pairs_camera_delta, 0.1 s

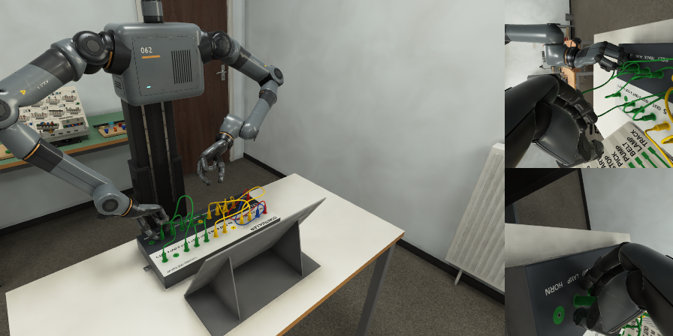R -318 224 1039, 46 86 22, 35 -41 84, 25, tips 17 27 124, 26 69 125, 6 67 124, -13 40 67. L -131 41 1036, 23 92 -31, 95 -13 30, 23, tips 16 -27 124, 25 -66 125, 6 -66 125, -13 -40 67. Base. Camera 763, 2 -89 -46

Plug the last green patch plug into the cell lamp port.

R: position x=-8 y=-14 z=-3 rotation rx=-0.4 ry=+0.1 rz=-0.2 grip=+1 thumb thumb_x=+0 thumb_y=+0 thumb_z=+0 index index_x=+0 index_y=+1 index_z=+1 middle middle_x=+0 middle_y=+0 middle_z=+0 ring ring_x=+0 ring_y=+0 ring_z=+0 | L: position x=+8 y=-4 z=+4 rotation rx=+0.0 ry=+0.5 rz=+0.2 grip=-1 thumb thumb_x=+0 thumb_y=+0 thumb_z=+0 index index_x=+0 index_y=+0 index_z=+0 middle middle_x=+0 middle_y=-1 middle_z=+0 ring ring_x=+0 ring_y=+0 ring_z=+0 | base forward=+0 left=+0 turn_left=+0.0
